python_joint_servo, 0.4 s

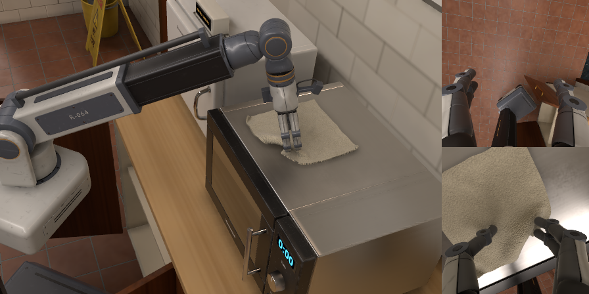R joints 68 114 195 -2 -100 88, 269 -752 1219, 5 -24 -97, -92 -39 5, 61, tips 0 -40 145, 12 39 146, -12 39 146. L joints 50 115 192 0 -103 90, 439 634 1224, 13 15 -98, 76 -65 0, 126, tips 0 74 145, 12 -73 147, -12 -73 146. Torso joints 697. Camera -647 -933 1982, 70 27 -66, 39 -92 4
right.servo_j([1.195, 1.988, 0.195, -0.043, -1.742, 1.531])
right.gripper.move(0.061)
right.move_thumb(0.000, -0.040, 0.145)
right.move_index(0.012, 0.039, 0.146)
right.move_middle(-0.012, 0.039, 0.146)
left.servo_j([0.875, 2.004, 0.192, 0.003, -1.801, 1.565])
left.gripper.move(0.126)
left.move_thumb(0.000, 0.074, 0.145)
left.move_index(0.012, -0.073, 0.147)
left.move_middle(-0.012, -0.073, 0.146)
torso.move(0.697)

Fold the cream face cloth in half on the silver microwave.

right.servo_j([1.192, 1.979, 0.194, -0.043, -1.733, 1.533])
right.gripper.move(0.062)
